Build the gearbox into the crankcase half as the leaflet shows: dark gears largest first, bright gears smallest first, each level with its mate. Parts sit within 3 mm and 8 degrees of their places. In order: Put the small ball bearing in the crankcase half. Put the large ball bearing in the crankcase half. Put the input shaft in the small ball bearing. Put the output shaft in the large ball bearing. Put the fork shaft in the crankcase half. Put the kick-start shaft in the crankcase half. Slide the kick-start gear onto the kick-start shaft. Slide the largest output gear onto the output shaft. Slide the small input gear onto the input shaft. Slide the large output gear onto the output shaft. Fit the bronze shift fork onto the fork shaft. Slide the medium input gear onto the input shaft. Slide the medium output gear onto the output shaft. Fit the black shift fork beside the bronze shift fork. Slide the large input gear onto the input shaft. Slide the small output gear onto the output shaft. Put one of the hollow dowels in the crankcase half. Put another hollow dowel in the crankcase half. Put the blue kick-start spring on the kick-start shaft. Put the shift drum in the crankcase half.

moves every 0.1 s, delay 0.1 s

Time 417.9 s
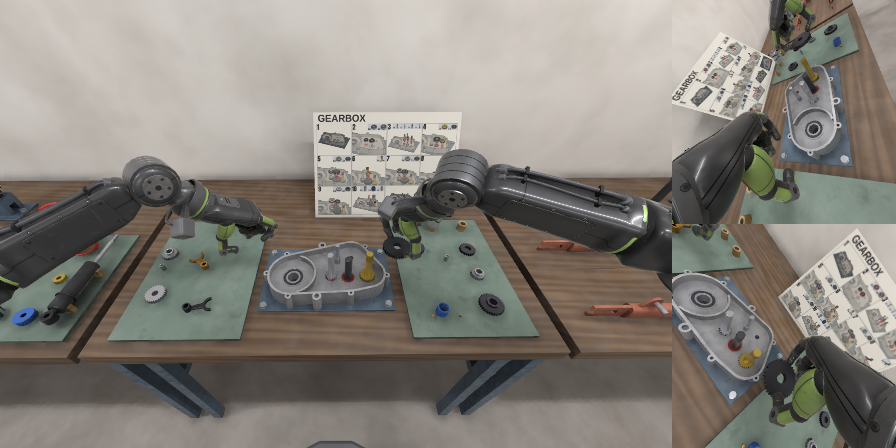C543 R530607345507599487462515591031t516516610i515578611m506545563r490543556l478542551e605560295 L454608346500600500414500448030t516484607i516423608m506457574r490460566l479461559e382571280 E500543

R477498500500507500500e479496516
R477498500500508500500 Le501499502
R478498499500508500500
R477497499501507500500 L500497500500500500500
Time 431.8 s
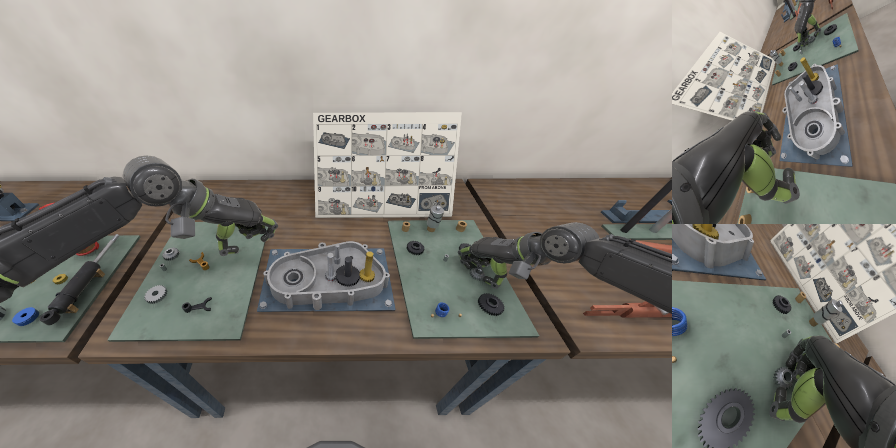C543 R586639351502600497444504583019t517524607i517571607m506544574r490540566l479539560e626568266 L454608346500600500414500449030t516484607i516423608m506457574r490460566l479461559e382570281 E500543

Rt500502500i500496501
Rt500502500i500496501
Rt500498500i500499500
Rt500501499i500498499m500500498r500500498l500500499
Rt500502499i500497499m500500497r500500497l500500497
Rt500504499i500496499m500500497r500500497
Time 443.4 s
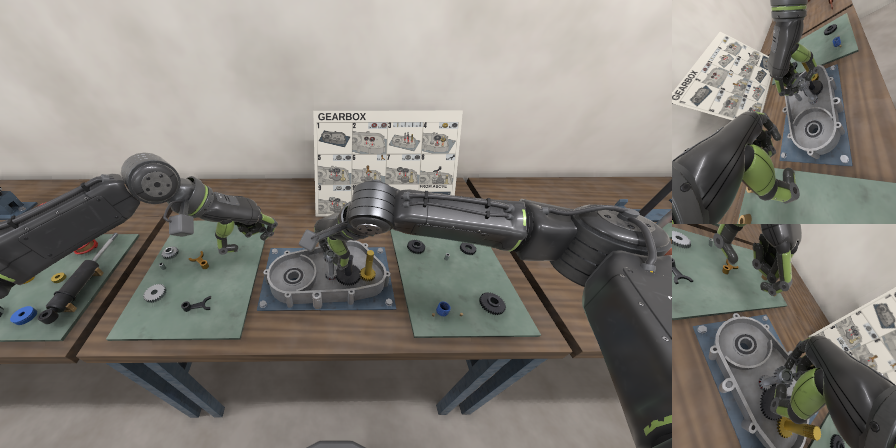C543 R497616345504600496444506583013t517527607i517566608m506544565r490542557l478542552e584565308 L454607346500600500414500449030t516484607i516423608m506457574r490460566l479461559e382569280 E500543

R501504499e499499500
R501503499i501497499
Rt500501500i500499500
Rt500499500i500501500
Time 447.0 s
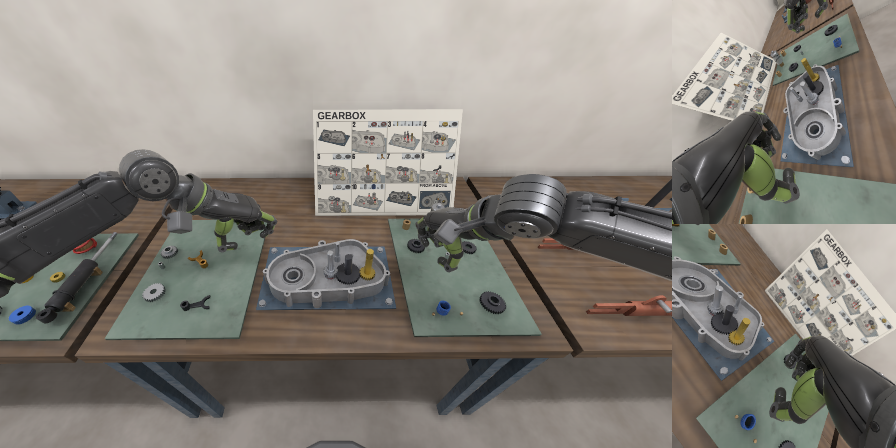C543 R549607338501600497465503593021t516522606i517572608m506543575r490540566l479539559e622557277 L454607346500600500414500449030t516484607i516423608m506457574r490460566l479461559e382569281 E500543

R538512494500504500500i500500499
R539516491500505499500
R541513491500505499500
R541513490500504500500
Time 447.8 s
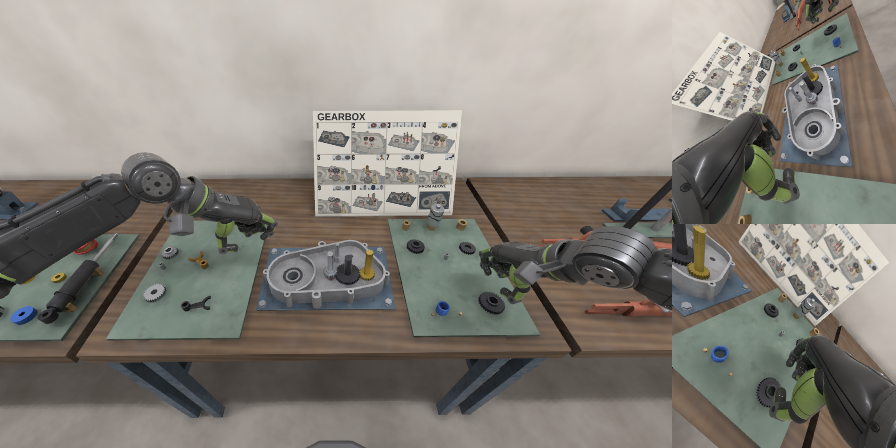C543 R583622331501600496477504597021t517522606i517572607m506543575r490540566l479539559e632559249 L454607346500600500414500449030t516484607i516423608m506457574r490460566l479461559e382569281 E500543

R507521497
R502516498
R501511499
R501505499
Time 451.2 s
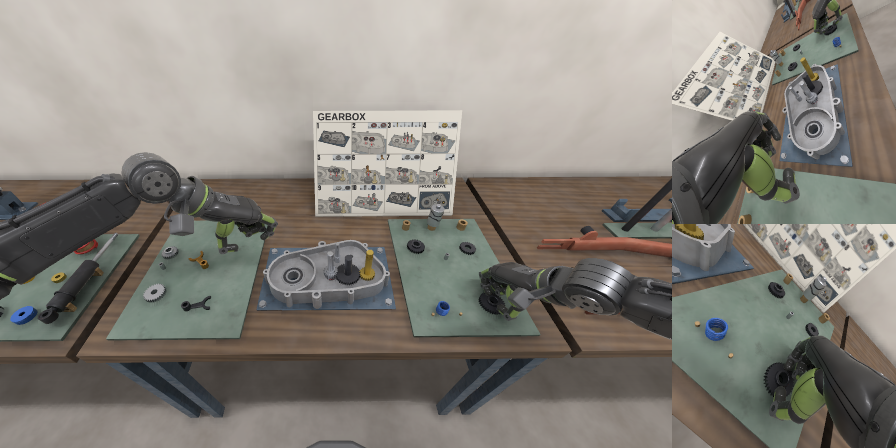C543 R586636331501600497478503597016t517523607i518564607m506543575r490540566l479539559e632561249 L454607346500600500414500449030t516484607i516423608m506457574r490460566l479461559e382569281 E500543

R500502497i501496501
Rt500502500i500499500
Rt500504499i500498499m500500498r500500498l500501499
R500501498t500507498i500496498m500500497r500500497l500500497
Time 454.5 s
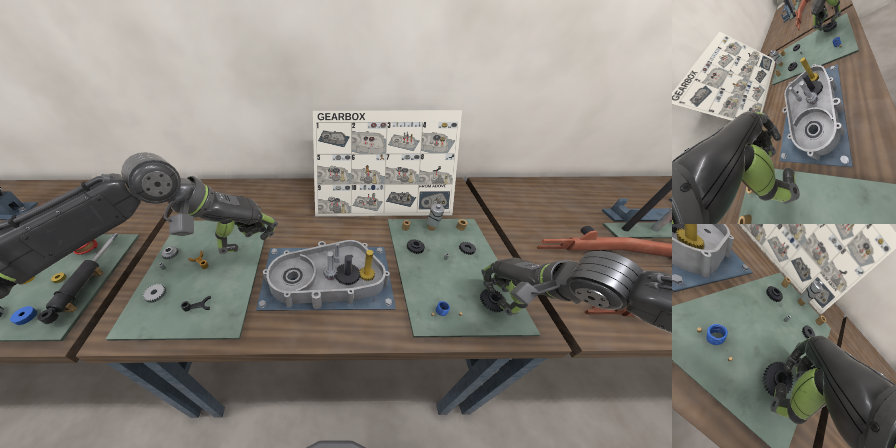C543 R585631330502600496478504598011t518527607i518562608m506544563r490542556l478542551e632560248 L454607346500600500414500449030t516484607i516423608m506457574r490460566l479461559e382569281 E500543

R496475502498503498500t498502497m500501500r500501499
R494475502498503498500
R492477502498502498500
R487481502499501499500
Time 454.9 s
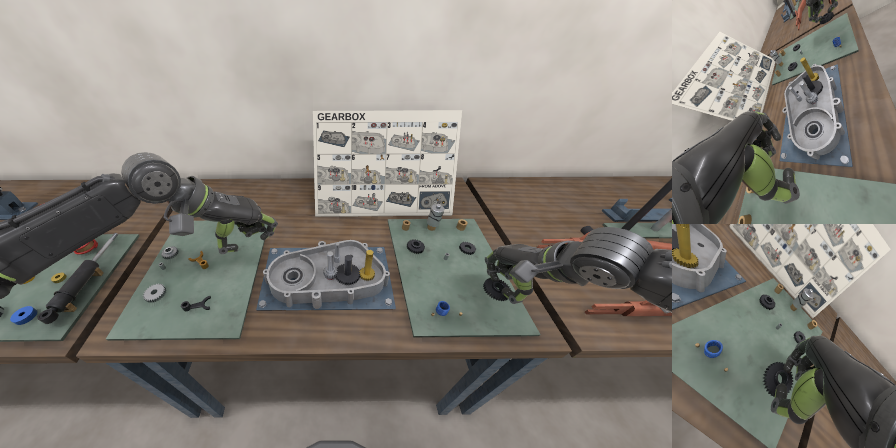C543 R584621331504600493482507598011t517527606i518562607m506545563r490543556l478542551e632559250 L454607346500600500414500449030t516484607i516423608m506457574r490460566l479461559e382569281 E500543

R482486503
R479489503
R476489503
R475489504e494498521
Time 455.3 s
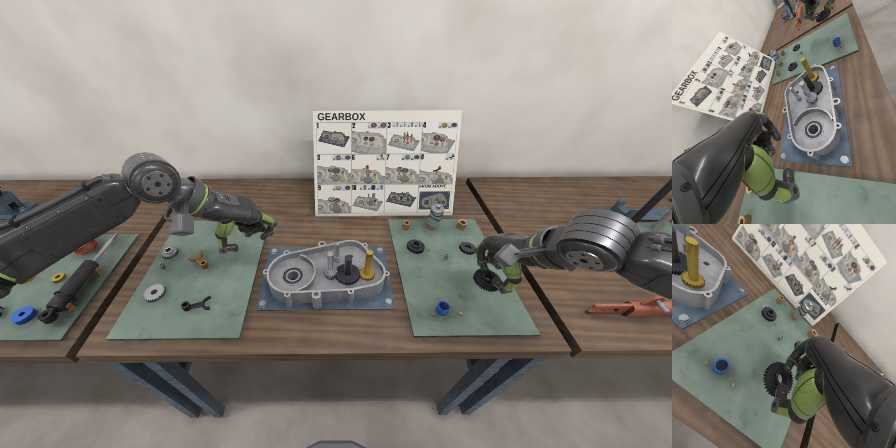C543 R576616333504600493483508598011t517527606i518562607m506545563r490543556l478542551e631559255 L454607346500600500414500449030t516484607i516423608m506457574r490460566l479461559e382569281 E500543

R476489504
R476489505
R476490505
R476489505
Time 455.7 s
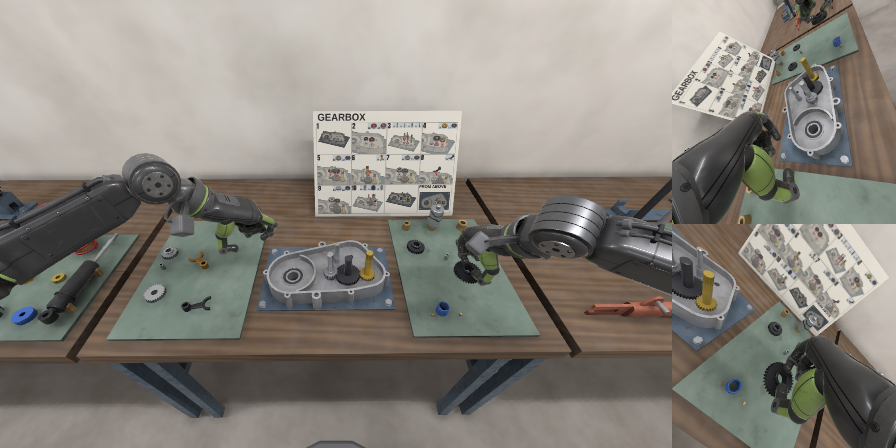C543 R565612335504600493483508598011t517527606i518562607m506545563r490543556l478542551e628559265 L454607346500600500414500449030t516484607i516423608m506457574r490460566l479461559e382569281 E500543

R476489504
R476489504
R477489505
R478489505
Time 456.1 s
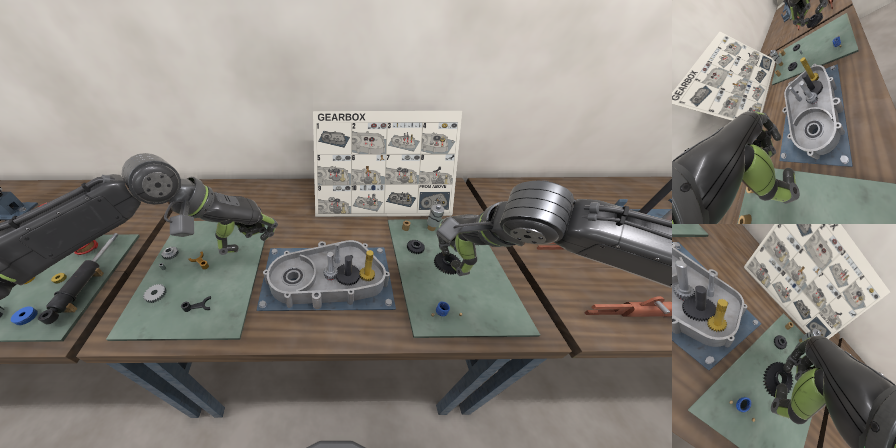C543 R555608337504600493483508598011t517527606i518562607m506545563r490543556l478542551e623559274 L454607346500600500414500449030t516484607i516423608m506457574r490460566l479461559e382569281 E500543

R478490504
R476492503
R475493502
R475494502e483495520
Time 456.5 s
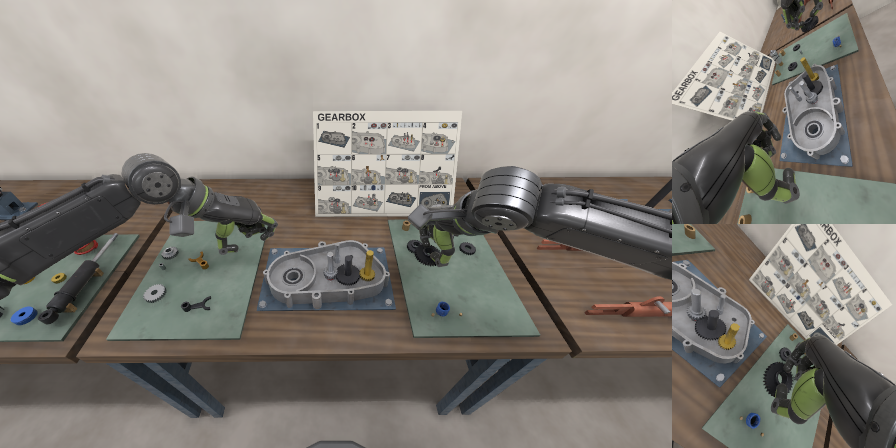C543 R545604339504600493483508598011t517527606i518562607m506545563r490543556l478542551e617559283 L454607346500600500414500449030t516484607i516423608m506457574r490460566l479461559e382569281 E500543

R475496503 Le501501500
R475499504
R476501504
R476497504e480497518
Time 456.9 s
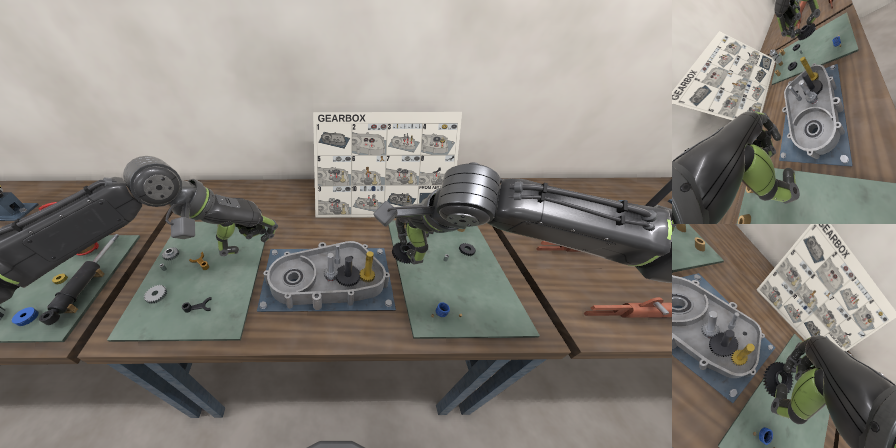C543 R533605341504600492483508598011t517527606i518562607m506545563r490543556l478542551e609559292 L454608346500600500414500449030t516484607i516423608m506457574r490460566l479461559e382571280 E500543

R475498503 Le500500501
R475499503
R475498503
R476501501
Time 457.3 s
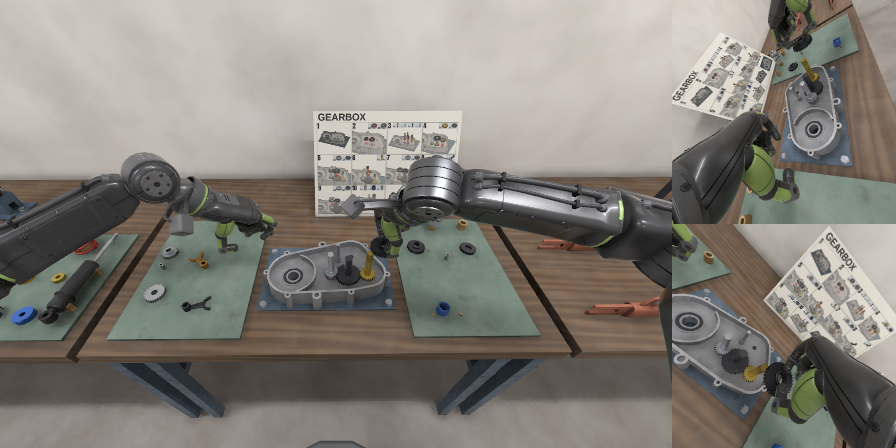C543 R522603343504600493483508598011t517527606i518562607m506545563r490543556l478542551e600557300 L454607346500600500414500449030t516484607i516423608m506457574r490460566l479461559e382569281 E500543

R476499502
R476499503
R478499504
R483504503
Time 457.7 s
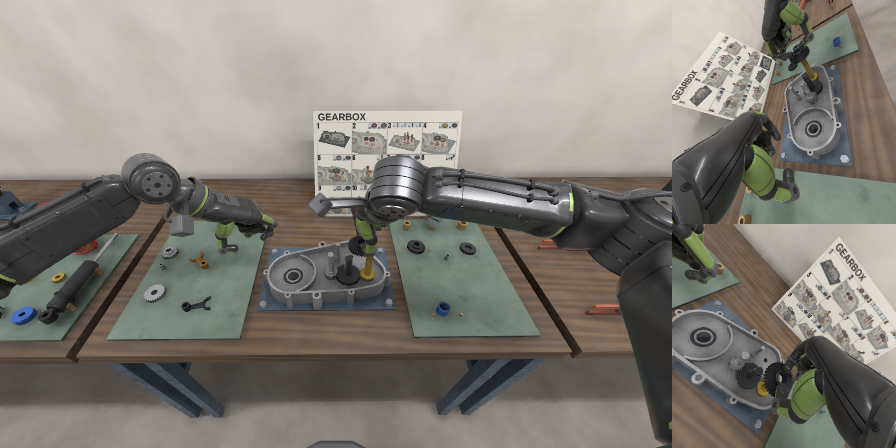C543 R511604344504600492483508598011t517527606i518562607m506545563r490543556l478542551e590558305 L454607346500600500414500449030t516484607i516423608m506457574r490460566l479461559e382570280 E500543

R487509501
R493512500
R498511499
R501510499
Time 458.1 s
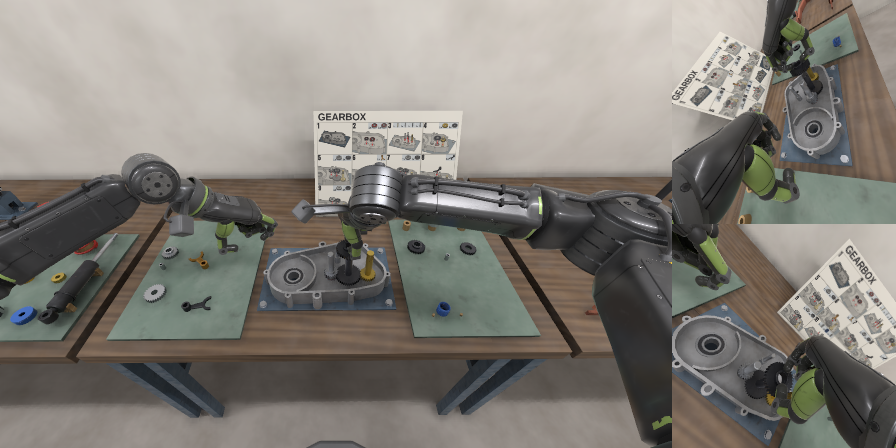C543 R506608345504600493483508598011t517527606i518562607m506545563r490543556l478542551e585560308 L454607346500600500414500449030t516484607i516423608m506457574r490460566l479461559e382570280 E500543

R501507499
R501503499
hold
Rt499502499
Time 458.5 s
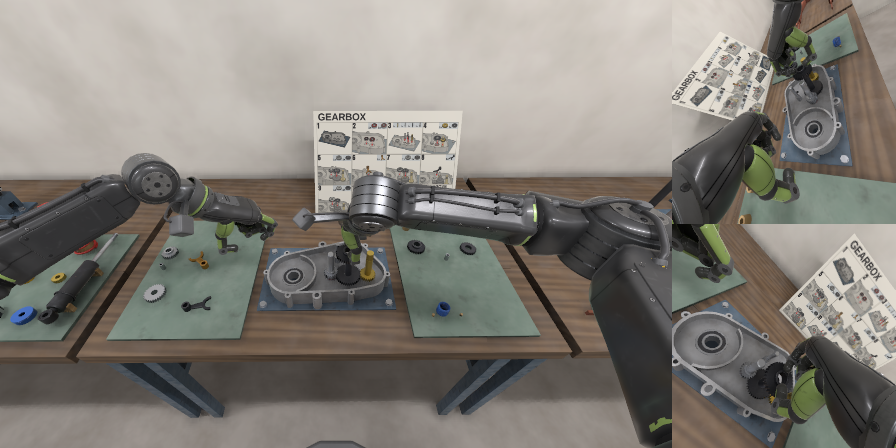C543 R506611345504600493483508598011t517527606i518562607m506545563r490543556l478542551e584562308 L454607346500600500414500449030t516484607i516423608m506457574r490460566l479461559e382570280 E500543

hold
hold
Rt500505498i502490496
R502499499
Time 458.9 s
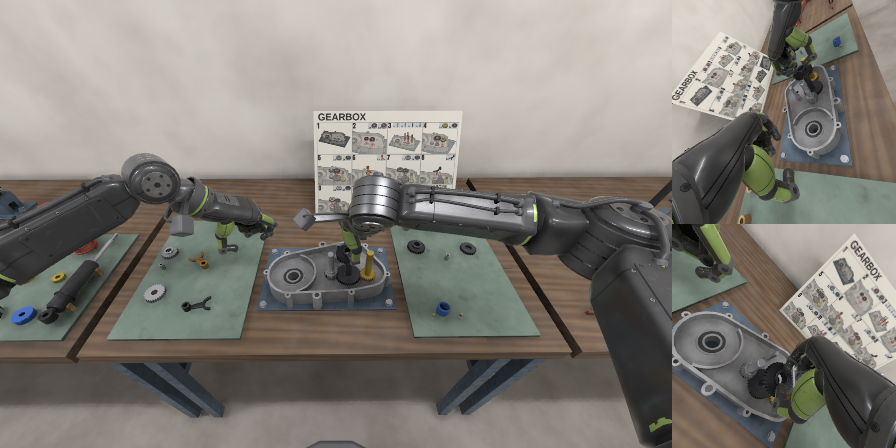C543 R506611345504600493483508598011t516527607i518561607m506545563r490543556l478542551e584562308 L454607346500600500414500449030t516484607i516423608m506457574r490460566l479461559e382570280 E500543

hold
hold
hold
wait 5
R501499499499500498500
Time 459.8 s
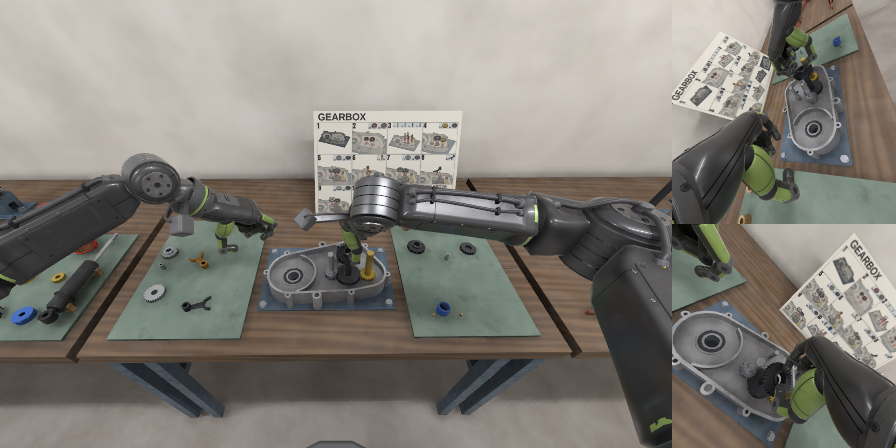C543 R507612345504600493483508598011t517527608i518561608m506545563r490543556l478542551e585562308 L454607346500600500414500449030t516484607i516423608m506457574r490460566l479461559e382570280 E500543

R501500499498500496500
R501500500498500495500
R501500500499500496500
R500500500499500498500
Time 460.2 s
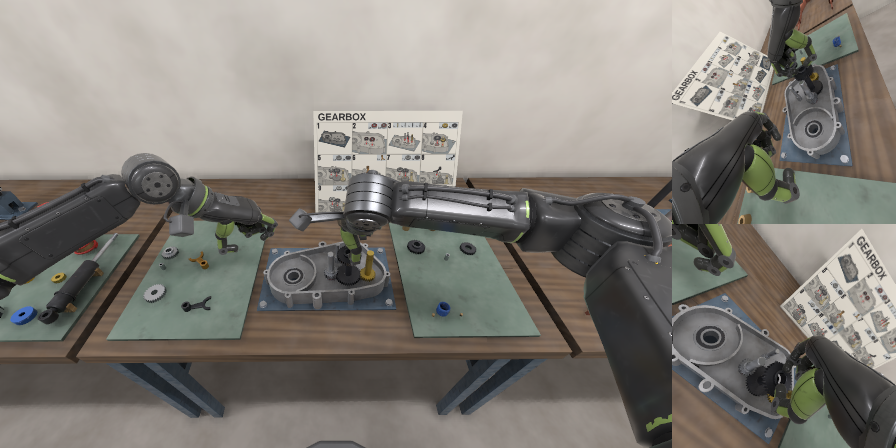C543 R507612345510599490483511598011t517527608i518561608m506545563r490543556l478542551e582562309 L454607346500600500414500449030t516484607i516423608m506457574r490460566l479461559e382570280 E500543

R501500500
R501500499
hold
hold
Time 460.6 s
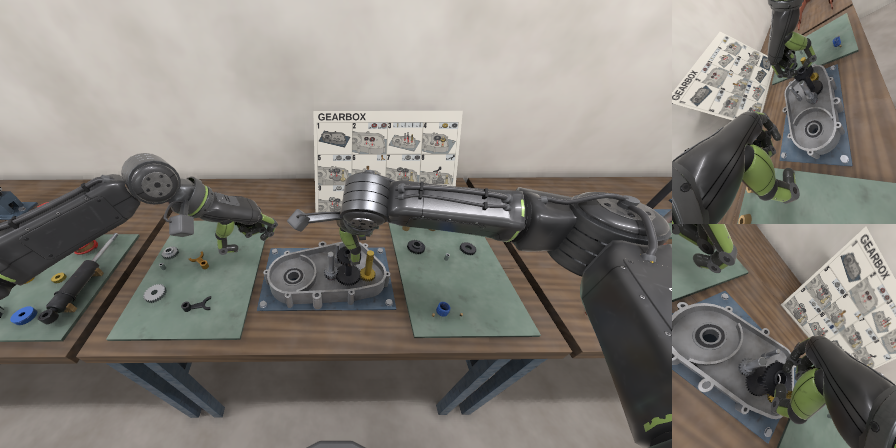C543 R507613345511599489484512598011t517527608i518561608m506545563r490543556l478542551e581562309 L454607346500600500414500449030t516484607i516423608m506457574r490460566l479461559e382570280 E500543

Rt499506496i502492496
hold
hold
hold
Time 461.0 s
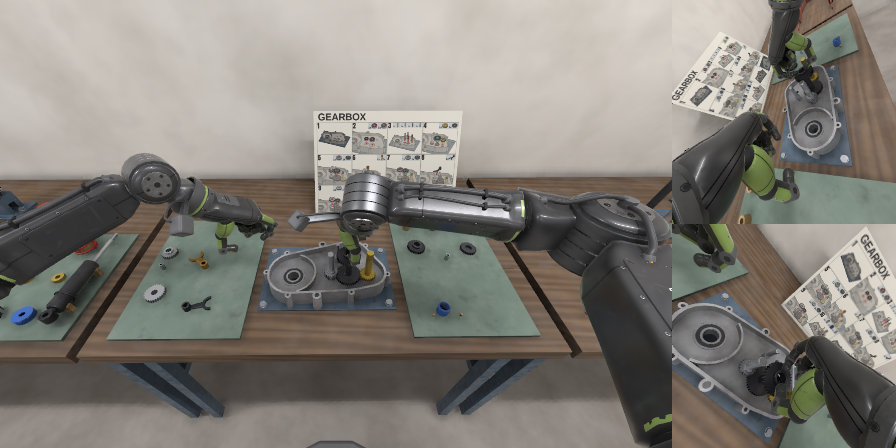C543 R507613345511599489484512598011t517528608i520561609m506545563r490543556l478542551e581562309 L454607346500600500414500449030t516484607i516423608m506457574r490460566l479461559e382570280 E500543

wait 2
R501499499501500499500
R502499499501500498500
R501500499
R500501499500500499500
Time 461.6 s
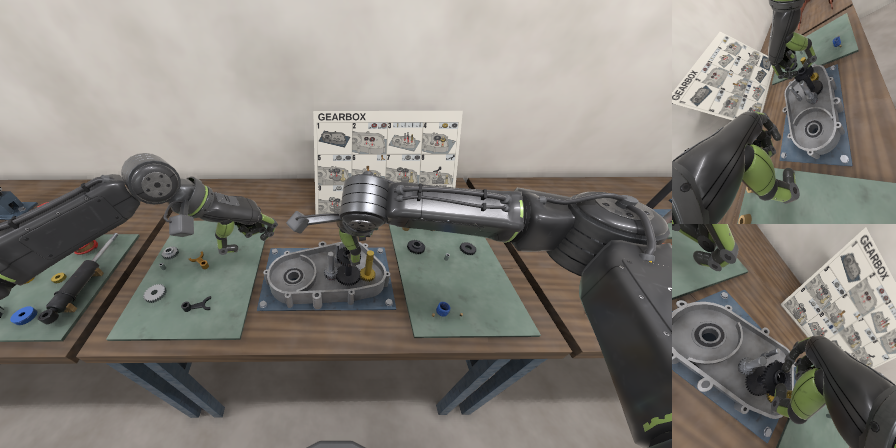C543 R507613345513599490484512598011t517528608i520561609m506545563r490543556l478542551e581561309 L454607346500600500414500449030t516484607i516423608m506457574r490460566l479461559e382570280 E500543

R500501499
R501501499
R501501499
R501501500
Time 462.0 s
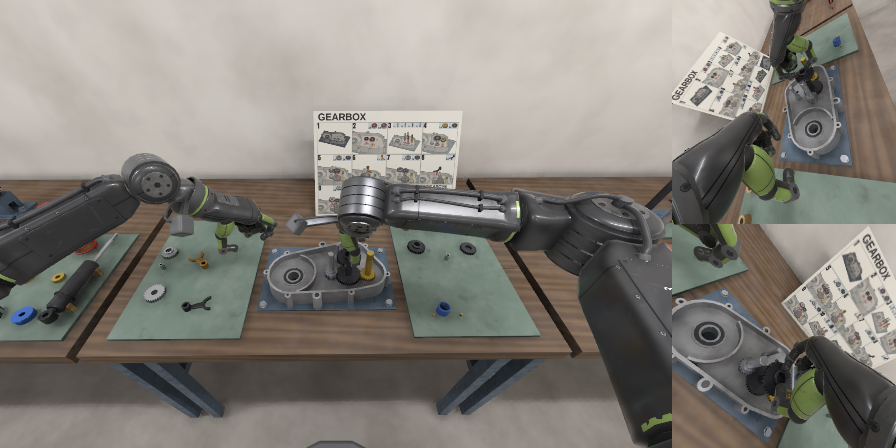C543 R507614345514599490484512598011t517528608i520561609m506545563r490543556l478542551e580562309 L454607346500600500414500449030t516484607i516423608m506457574r490460566l479461559e382570280 E500543

hold
R501499499
hold
hold
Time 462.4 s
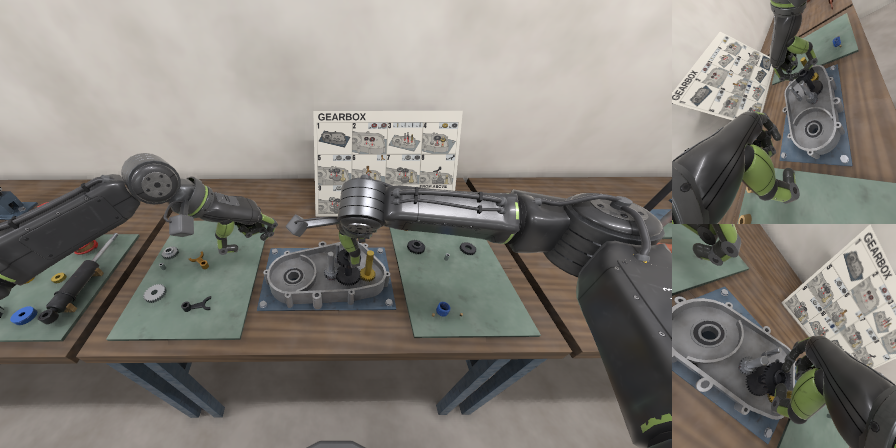C543 R507615346514599490484512598011t517528608i520561609m506545563r490543556l478542551e580562309 L454607346500600500414500449030t516484607i516423608m506457574r490460566l479461559e382570280 E500543

hold
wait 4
R501500499
R501502499
R501503499
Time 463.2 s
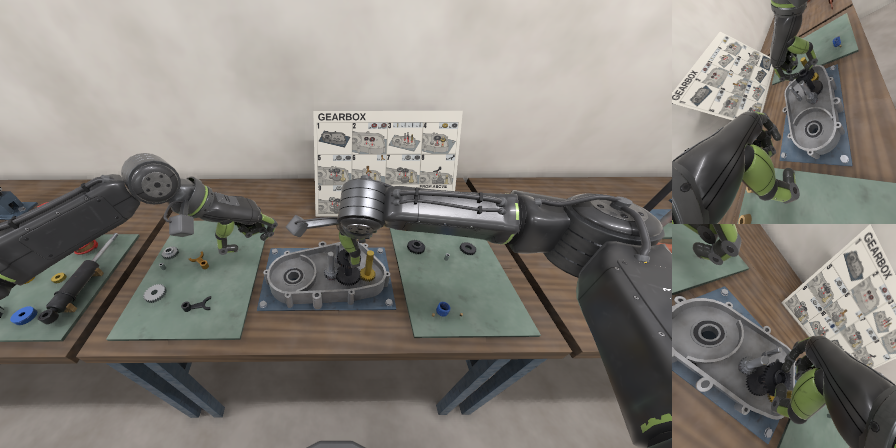C543 R507615346514599490484512598011t517528608i520561609m506545563r490543556l478542551e580562309 L454607346500600500414500449030t516484607i516423608m506457574r490460566l479461559e382570280 E500543

R501502499
R501502498e500498500
R501502498t500504498i500493497
Rt500501499i500498499
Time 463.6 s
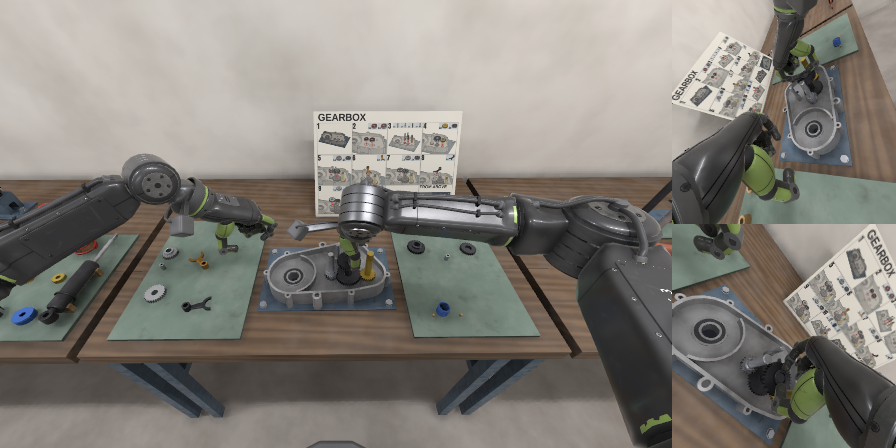C543 R507617345514599490484512598010t517528608i520561609m506545563r490543556l478542551e580563309 L454608346500600500414500449030t516484607i516423608m506457574r490460566l479461559e382570280 E500543

Rt500499500i500501500
Rt499496500i500503500
Rt499494500i500507500m500500501r500500501
Rt499493500i498511499m500499505r500499502l500500503
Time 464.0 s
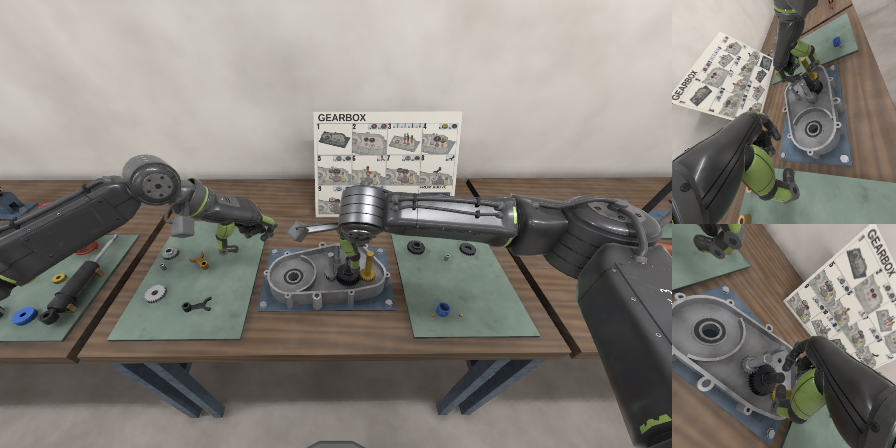C543 R507617345514599490484512598014t517525608i519563609m506545563r490543556l478542551e581563309 L454608346500600500414500449030t516484607i516423608m506457574r490460566l479461559e382570280 E500543

Rt500497499i498508499m500500506r500498506l501498505
Rm500500506r500499504l501498506
Rt500501499i499501500m500499505r500497504
Rm500499504r500498503l500500502
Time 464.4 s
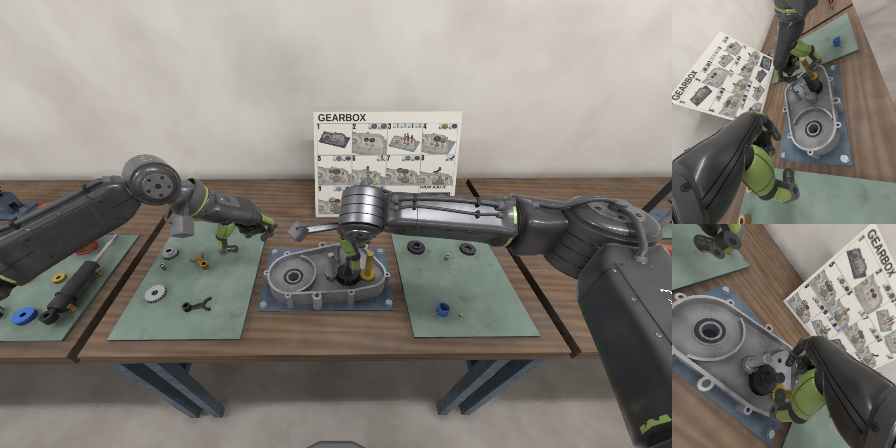C543 R507617345514599490484512598023t516521607i517573608m506545570r490541561l479540557e581563309 L454608346500600500414500449030t516484607i516423608m506457574r490460566l479461559e382570280 E500543

Rt500500499m500499503r500499503l500500502
hold
Rm500500501r500500502
Rr500501502l500499501
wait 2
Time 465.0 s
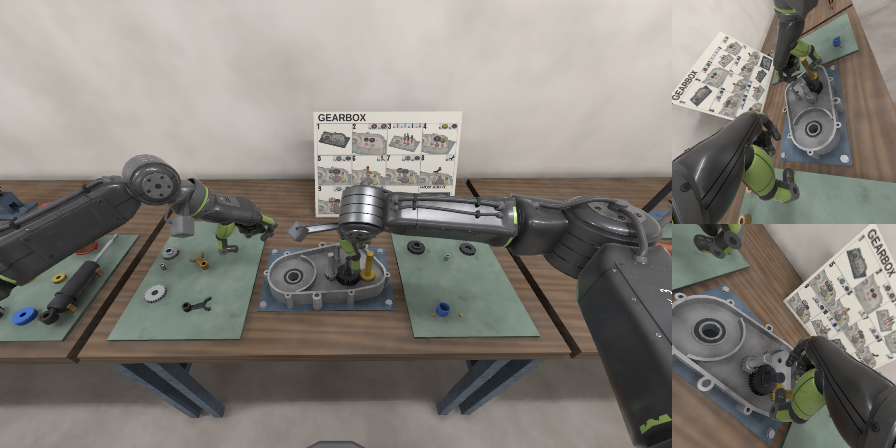C543 R507617345514599490484512598022t516521606i517573608m506544574r490540566l478539560e581563309 L454608346500600500414500449030t516484607i516423608m506457574r490460566l479461559e382570280 E500543

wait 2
R500491499 L499499500500496500500t500498500i500502500
R500482498 L497500500500492500500t500497500m500500499r500500499
R502473498 L493500499500488500500i500504500m499500500r499500500
R505468500500499500500 L491500500500484500500t500498499i500502499
